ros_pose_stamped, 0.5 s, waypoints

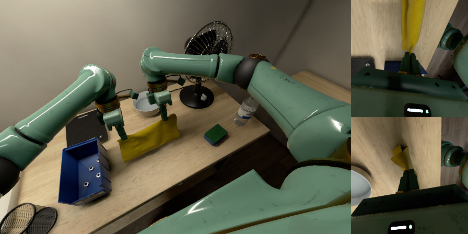R 451 -140 139, -29 0 -96, -96 -1 29, 4. L 437 28 131, -30 0 -96, -96 0 30, 4. Base. Head -25 50. Camera 115 -33 555, 58 -27 -77, -42 -91 0
right_pose: {position: {x: 0.4506, y: -0.1401, z: 0.1392}, orientation: {x: 0.701, y: -0.697, z: -0.106, w: 0.104}}
right_gripper: {position: 0.0038}
left_pose: {position: {x: 0.4371, y: 0.0277, z: 0.1307}, orientation: {x: 0.700, y: -0.698, z: -0.105, w: 0.107}}
left_gripper: {position: 0.0041}
base: {forward: 0.0000, left: 0.0000, turn_left: 0.000}
head: {pan: -0.437, tilt: 0.871}

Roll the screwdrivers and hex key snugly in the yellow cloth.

right_pose: {position: {x: 0.4709, y: -0.1431, z: 0.1293}, orientation: {x: 0.703, y: -0.699, z: -0.094, w: 0.094}}
left_pose: {position: {x: 0.4531, y: 0.0281, z: 0.1209}, orientation: {x: 0.704, y: -0.697, z: -0.097, w: 0.098}}
left_gripper: {position: 0.0000}
base: {forward: 0.0000, left: -0.0001, turn_left: 0.000}
